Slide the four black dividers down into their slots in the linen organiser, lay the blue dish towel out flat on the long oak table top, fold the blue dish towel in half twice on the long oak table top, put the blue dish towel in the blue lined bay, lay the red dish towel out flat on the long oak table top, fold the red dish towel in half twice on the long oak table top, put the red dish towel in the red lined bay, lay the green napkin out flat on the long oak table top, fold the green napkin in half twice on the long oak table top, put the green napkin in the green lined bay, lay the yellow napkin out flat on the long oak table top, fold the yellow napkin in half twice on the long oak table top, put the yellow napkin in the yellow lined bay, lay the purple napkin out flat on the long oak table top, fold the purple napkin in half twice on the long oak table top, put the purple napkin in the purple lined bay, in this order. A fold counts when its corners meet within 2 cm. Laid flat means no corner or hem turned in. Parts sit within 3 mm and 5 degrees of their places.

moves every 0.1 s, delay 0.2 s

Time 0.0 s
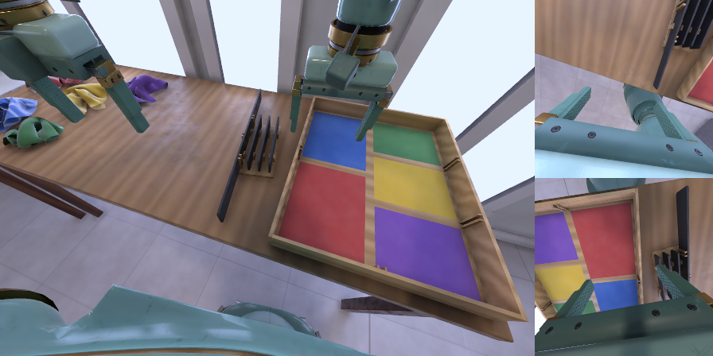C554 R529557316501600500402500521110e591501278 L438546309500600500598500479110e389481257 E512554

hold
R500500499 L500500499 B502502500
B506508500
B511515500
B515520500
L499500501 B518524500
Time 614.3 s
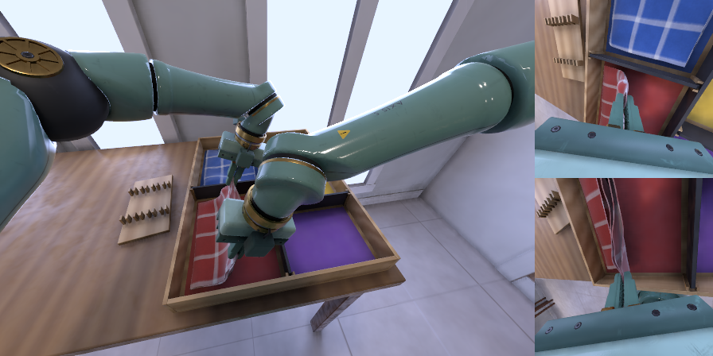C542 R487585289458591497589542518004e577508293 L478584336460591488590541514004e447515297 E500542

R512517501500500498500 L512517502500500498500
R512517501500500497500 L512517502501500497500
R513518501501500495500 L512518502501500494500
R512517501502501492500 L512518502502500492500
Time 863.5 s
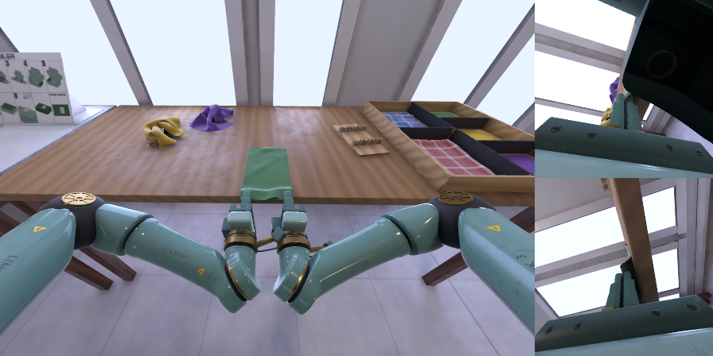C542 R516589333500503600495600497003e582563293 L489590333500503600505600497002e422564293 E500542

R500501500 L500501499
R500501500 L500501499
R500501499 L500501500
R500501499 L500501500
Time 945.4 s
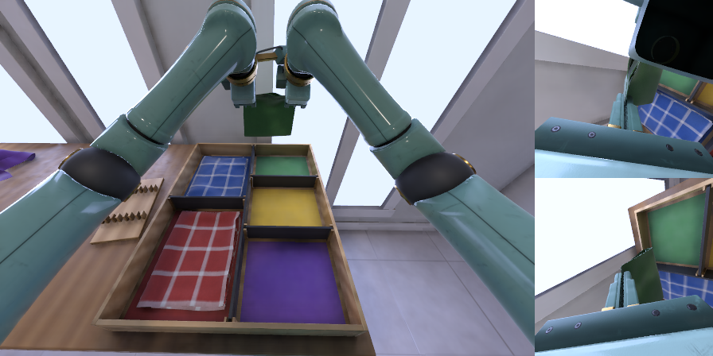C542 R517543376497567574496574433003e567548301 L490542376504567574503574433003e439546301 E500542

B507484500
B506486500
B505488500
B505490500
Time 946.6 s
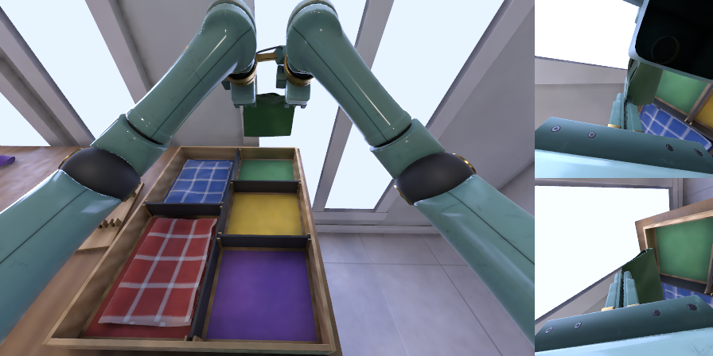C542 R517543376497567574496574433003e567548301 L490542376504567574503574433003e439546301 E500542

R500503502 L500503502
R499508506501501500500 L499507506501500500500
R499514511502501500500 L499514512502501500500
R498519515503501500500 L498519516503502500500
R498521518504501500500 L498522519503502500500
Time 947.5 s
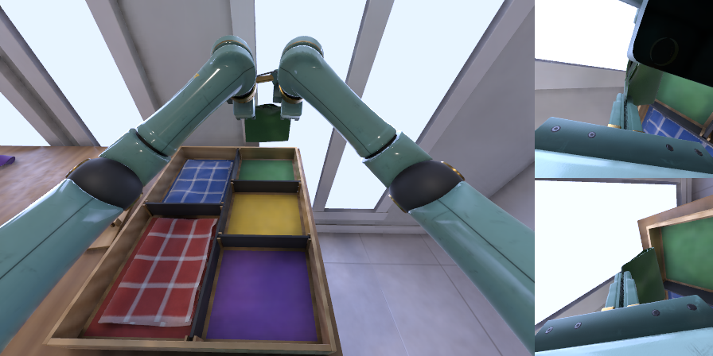C542 R516554385499563578494578437003e565552300 L490553386505563577502577436003e438551301 E500542

R500523508 L499523510502501500500
R500523507501500500500 L500524508
R499523507 L499524507501500500500
R499522506 L499523506
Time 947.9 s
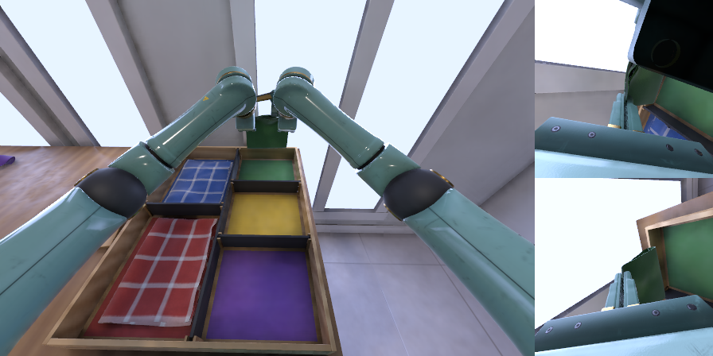C542 R516564391500561579493579439003e564556300 L489564392506561579501579439003e438556300 E500542

R500520505 L499520504
R500519502 L500518501
R500518499 L501516499
R501515495 L500514495
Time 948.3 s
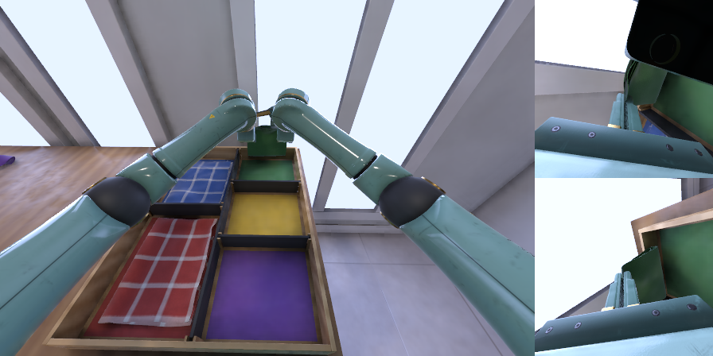C542 R516574394500560580494580440003e563560299 L489574395506560580501580440003e438560299 E500542

R500513491499500500500 L499513491499500500500
R500511488498500500500 L499511487497500500500
R500510486496500500500 L500509485496500500500
R500510485496500501500 L501509484496500500500
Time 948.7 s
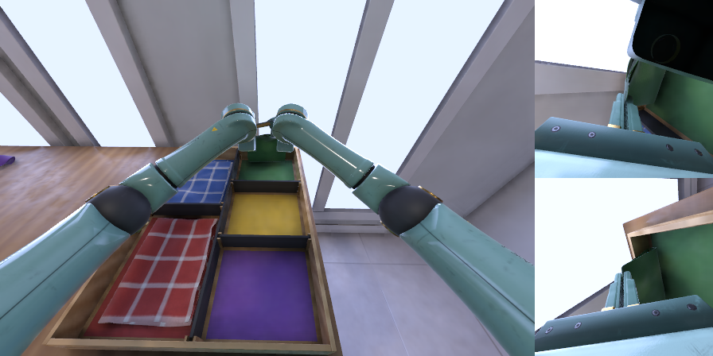C542 R516581392500561580493579440003e565564297 L489581393506561579501579439003e437564298 E500542

R500509484496500501500 L501509485496500500500
R500510484495500500500e506505498 L500510485495500500500
R500511485494499500500 L500510486495500500500e495503498
R500511486495499500500 L499511486495501501500
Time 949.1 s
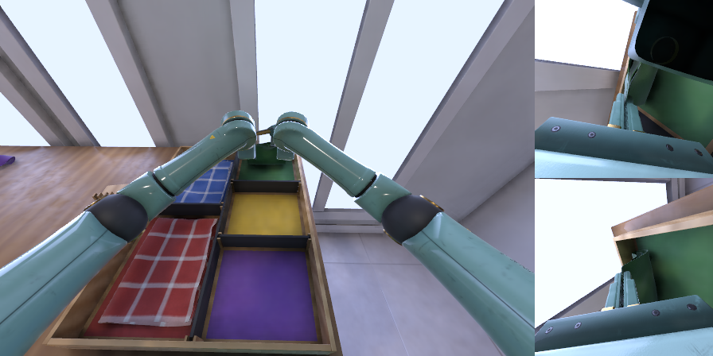C542 R516586386500565576493576436003e567568296 L489586387506565576501576435003e435568296 E500542

R500510487495500500500 L499510486495501501500
R500507490 L500508490496500500500
R501505494498500500500 L500505495
R501502497 L500503497499500500500
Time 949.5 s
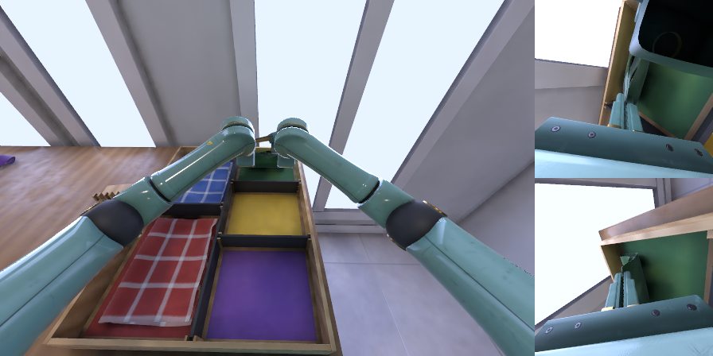C542 R516591380499570571493571430003e569571295 L489591381507570571500571430003e432570295 E500542

R500500498499500500500
R500499499 L500499499
hold
hold
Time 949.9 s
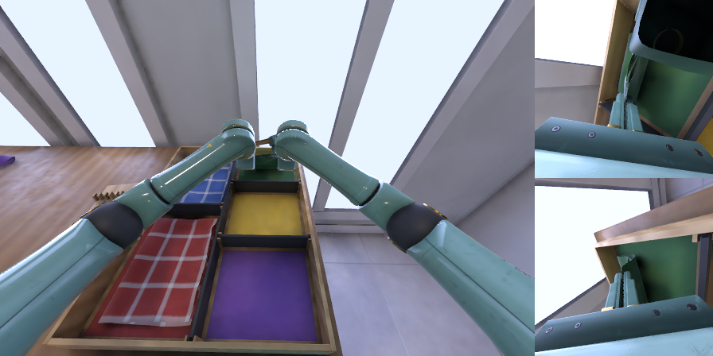C542 R516593378499572570493570429003e570572294 L489592379507571570501570428003e432571295 E500542

hold
R500499500
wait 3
R500501498499500500500 L500501498499500500500
R500503497498499500500 L499503496498500500500
R500506494497499500500 L500507493496499500500
R500509491495499500500 L500510490495499500500
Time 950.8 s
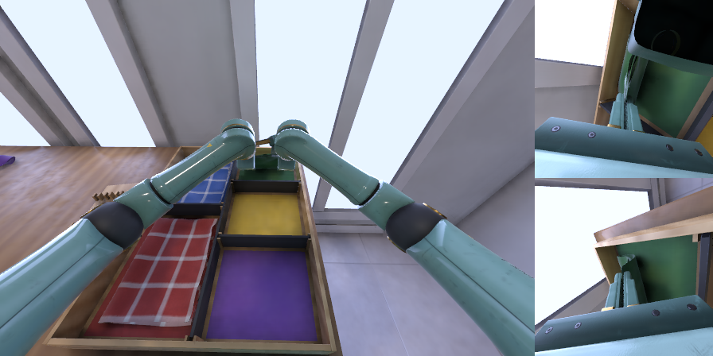C542 R516593378499572569493569428003e569572294 L489592379507572569501569428003e432571295 E500542

R500512490494498500500 L500512488495499501500
R499512490494498500500 L500512488494498501500
R499511490495498500500 L500512488494498500500
R499510490495499501500 L500510489494499500500
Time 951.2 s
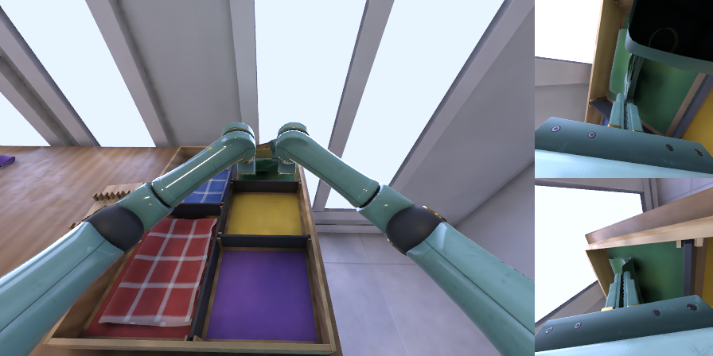C542 R516597375497576565495564424003e570573294 L488597375505576565501565424003e432573294 E500542

R500509492494499500500 L500509491494500500500
R500509493494499500500 L501509493495501500500
R500509493495500500500 L501509493495501500500
R500508493495500500500 L500507493495500500500
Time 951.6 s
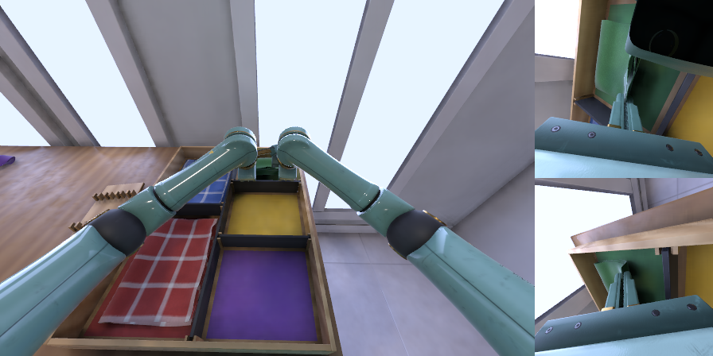C542 R516602371496581558496558419003e570575293 L489602371504581558502558418003e433574293 E500542

R500506494 L500505494496500500500
R500504496498500500500 L500503496
L500502498499500500500
hold
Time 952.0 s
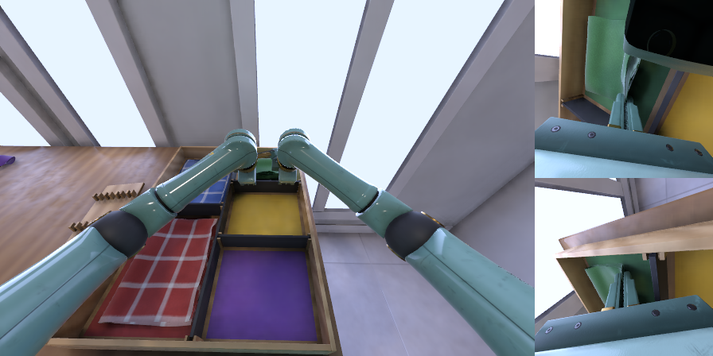C542 R515605369496585553497553415003e570576293 L489605369505585552502552415003e433575293 E500542

hold
hold
R500502498 L500500498
R500502497 L500501497
R501502497
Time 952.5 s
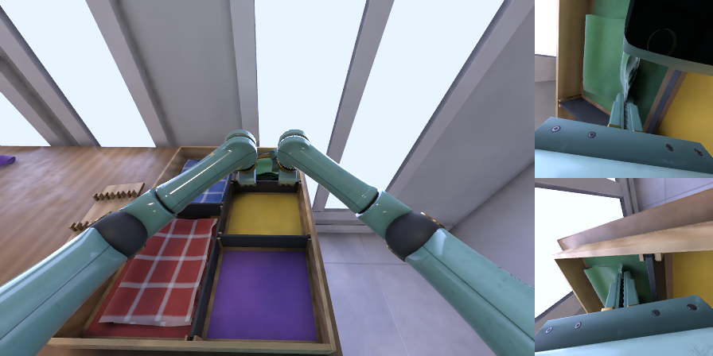C542 R516605369496585553497552415003e570576293 L489605368505585552502552415003e433575293 E500542

R501502497 L500500498
hold
hold
hold
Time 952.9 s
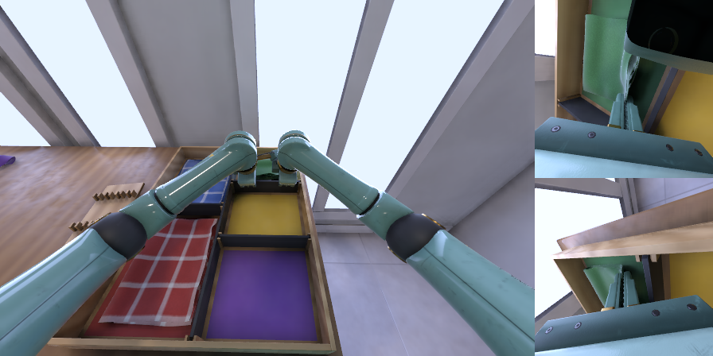C542 R516606368496585553497553415003e570576292 L489606367505585552502552415003e433576292 E500542

R500502499499500500514 L500500500500500500514
hold
L500500499
hold
hold
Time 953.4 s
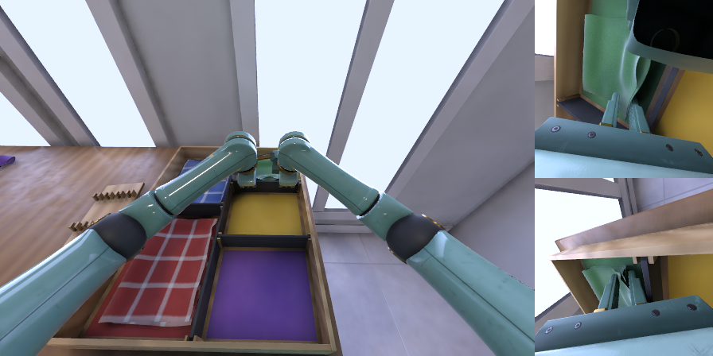C542 R516606367496585552497552415017e571577292 L489606367505585552502552415017e433576292 E500542

R500499500
hold
hold
hold
hold
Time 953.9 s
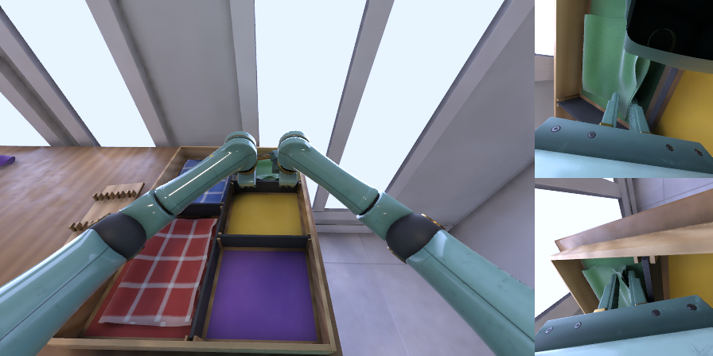C542 R516606367496585552497552415017e570576292 L489606367505585552502552415017e433576292 E500542

R500498499 L500498499
R500496497 L500496498
R500493495 L500492496
R500491494 L500490495
R500489495 L499489495
R499488495 L499489494
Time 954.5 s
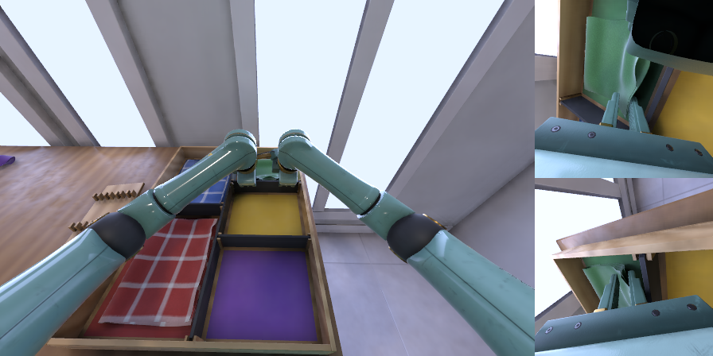C542 R516604366496585552497552415017e571576292 L489604366505585552502552415017e432576292 E500542

R500487494499500500500 L500488494499500500500
R501486495498500500500 L501486495498500500500
R500485496498500500500 L500484497497500500500
R499483498497500500500 L499483499497500500500
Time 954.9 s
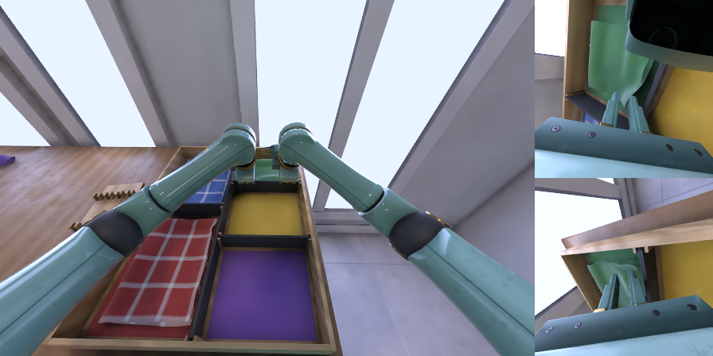C542 R516599364496586551497551414017e571575293 L489599364505586551502551414017e432574293 E500542

R500479503494500500500 L500481502495500500500
R500477507492500500500 L501478506492500500500
R500476509492499500500 L500476509491501501500
R500477509492499500500 L500477508492501501500
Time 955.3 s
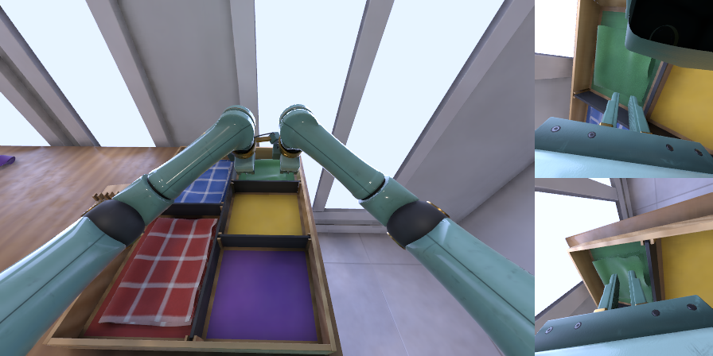C542 R516591365496589545496545411017e570570295 L489591364505589545502545411017e433570295 E500542

R500482507494500500500 L500482506494500500500
R500489504496500500500 L500488504496500499500
R500495501
L500498500
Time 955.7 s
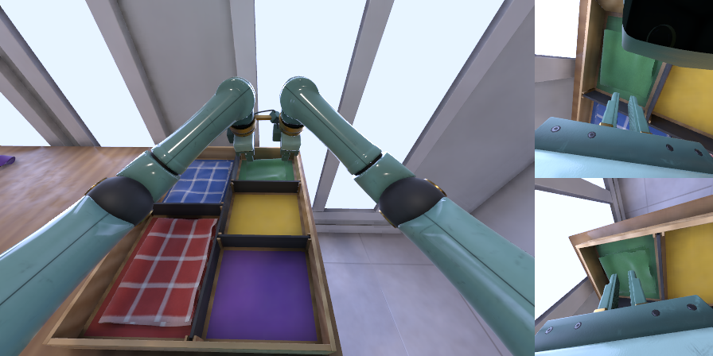C542 R516583368495593535497535406017e563560299 L489583368505594535501535406017e440559299 E500542

hold
hold
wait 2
R504496495498500500527 L497497493498500501527
R508492490495500499500 L493493485495500502500
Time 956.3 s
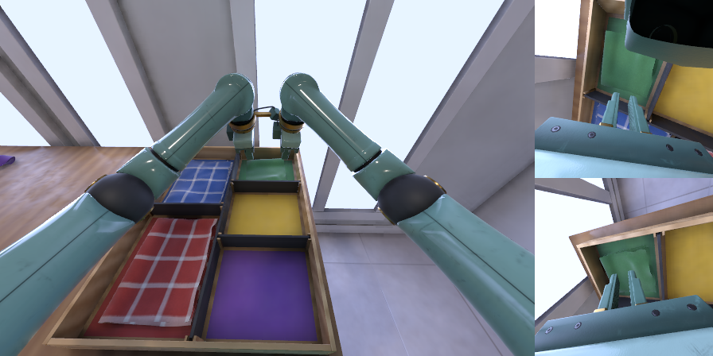C542 R516582368495594535497535406017e563558299 L489582368505594534501534406017e440558299 E500542

R514487482492500498500 L488487474492500502500
R519483475489499498500 L483483465488500502500
R522482472487499498500e525474503 L481482461487500502500e469473501
R522483473486500497500e528465502 L481483461487500503500e466464500
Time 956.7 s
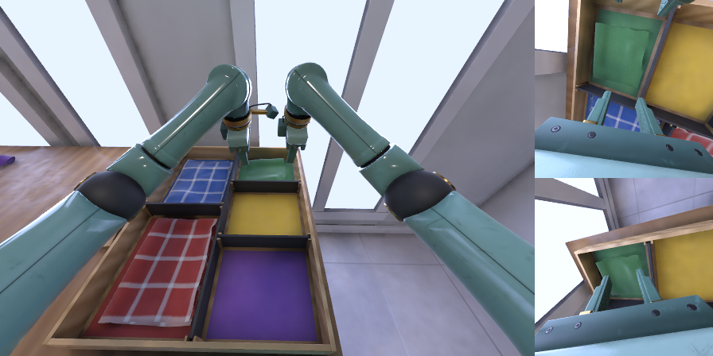C542 R520578363497596526498526404044e565556300 L485578360503597526500526403044e437557300 E500542

R518486478489500498500e522470500 L484486468488500502500
R512491485492500499500e514480499 L490490479491500501500
R506496492 L495495489
hold
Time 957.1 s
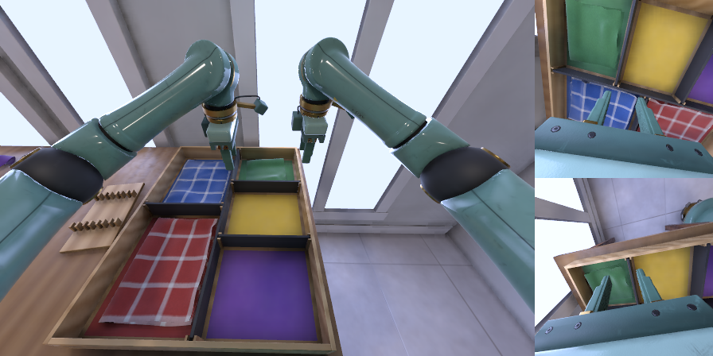C542 R528572353499599510499510401044e576545300 L478572346500599510500510401044e425545300 E500542

hold
hold
hold
B500502500
B500505500
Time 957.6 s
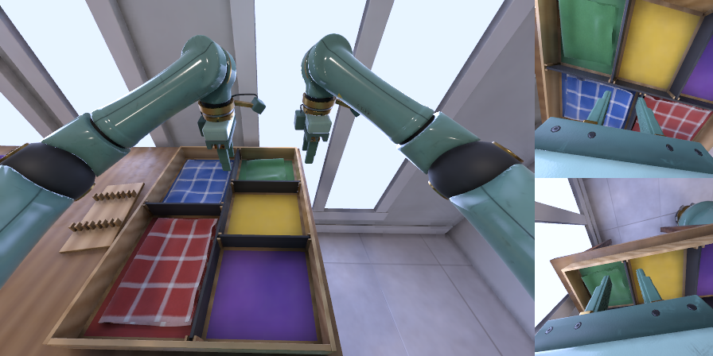C542 R529572351500600508499508400044e577543300 L477571344500600508499508400044e423543299 E500542

R499499499 B500508500
B500512500
B499516500
B499519500
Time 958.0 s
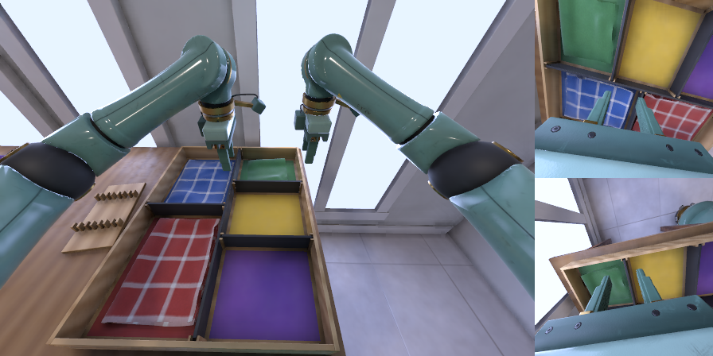C542 R529572351500600508499508400044e577543300 L477571344500600507499507400044e423543299 E500542

B499522500
B499526500
B499530500
B499533500
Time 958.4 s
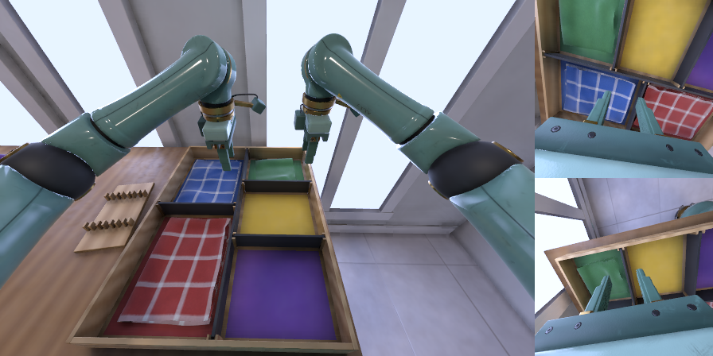C542 R529572351500600508499508400044e577543300 L477571344500600507499507400044e423543299 E500542

B499536500
B499539500
B499542500
B498544500
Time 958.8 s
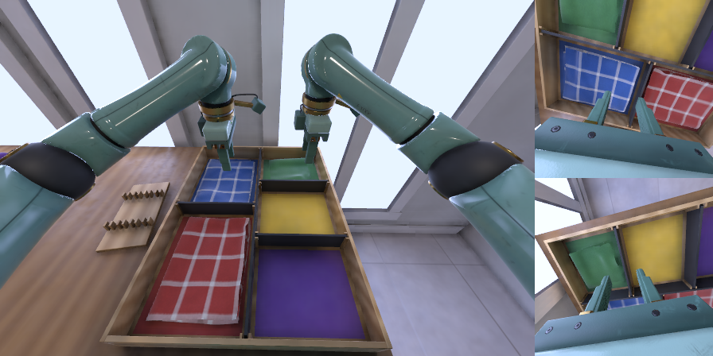C542 R529572351500600508499508400044e577543300 L477571344500600507499507400044e423543299 E500542

B498547500
B499550500
B499553500
B498556500
